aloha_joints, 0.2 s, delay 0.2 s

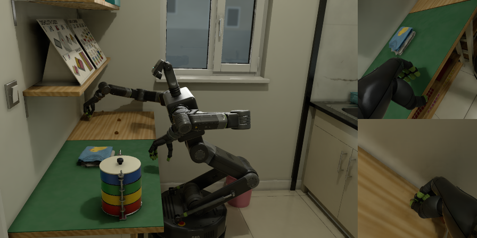R joints 97 54 -63 89 61 -75 34, 670 -329 42, 2 0 -100, 100 -4 2, 0, tips 23 45 122, 20 52 124, 4 50 124, -12 50 121, -28 50 109. L joints 96 145 -71 133 131 -64 -46, 228 434 65, 1 -1 -100, -87 50 -1, 50, tips 15 -15 125, 21 -79 126, 4 -80 125, -13 -79 122, -27 -82 109. Torso joints 93. Base. Camera 351 1774 700, -14 -94 -31, -99 14 3
[1.679, 2.538, -1.247, 2.320, 2.294, -1.110, -0.810, 0.52, 0.015, -0.015, 0.125, 0.021, -0.079, 0.126, 0.004, -0.080, 0.125, -0.013, -0.079, 0.122, -0.027, -0.082, 0.109, 1.685, 0.942, -1.102, 1.553, 1.066, -1.311, 0.591, 0.00, 0.023, 0.045, 0.122, 0.020, 0.052, 0.124, 0.004, 0.050, 0.124, -0.012, 0.050, 0.121, -0.028, 0.050, 0.109, 0.093, 0.000, 0.000, 0.000]

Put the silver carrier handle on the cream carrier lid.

[1.679, 2.537, -1.248, 2.320, 2.294, -1.110, -0.810, 0.52, 0.015, -0.015, 0.125, 0.021, -0.079, 0.126, 0.004, -0.079, 0.125, -0.013, -0.080, 0.122, -0.027, -0.081, 0.109, 1.686, 0.984, -1.075, 1.817, 1.012, -1.384, 0.775, 0.00, 0.010, 0.069, 0.110, 0.019, 0.038, 0.117, 0.004, 0.043, 0.120, -0.011, 0.045, 0.119, -0.028, 0.050, 0.109, 0.093, 0.000, 0.000, 0.000]
